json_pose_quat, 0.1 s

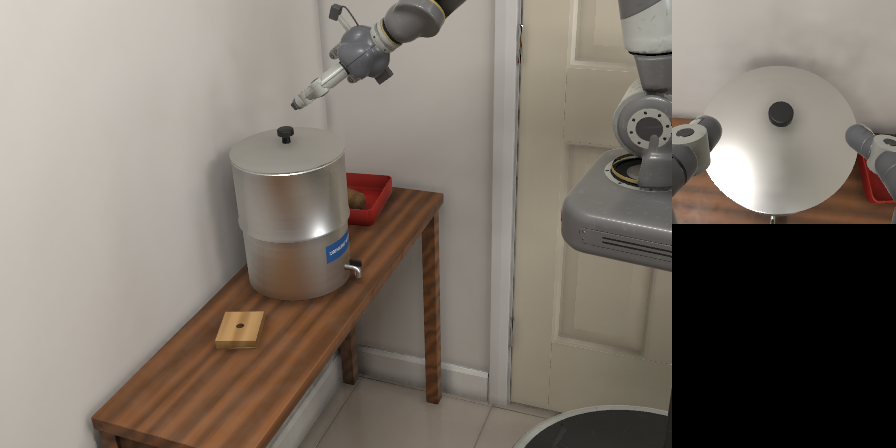R 677 92 1090, 79 13 -60, 17 -99 0, 98, tips 0 -61 176, 30 124 157, 0 60 179, -30 124 157. Base. Camera -245 1401 1640, 50 -73 -47, -84 -53 -7
{"arm": {"position": [0.677, 0.092, 1.090], "rotation": [0.037, -0.890, -0.076, -0.448], "gripper": 0.098, "thumb": [0.000, -0.061, 0.176], "index": [0.030, 0.124, 0.157], "middle": [0.000, 0.060, 0.179], "ring": [-0.030, 0.124, 0.157]}, "base": [0.000, 0.000, 0.000]}

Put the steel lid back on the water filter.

{"arm": {"position": [0.671, 0.092, 1.099], "rotation": [0.037, -0.890, -0.076, -0.447], "gripper": 0.110, "thumb": [0.000, -0.068, 0.176], "middle": [0.000, 0.065, 0.178]}}
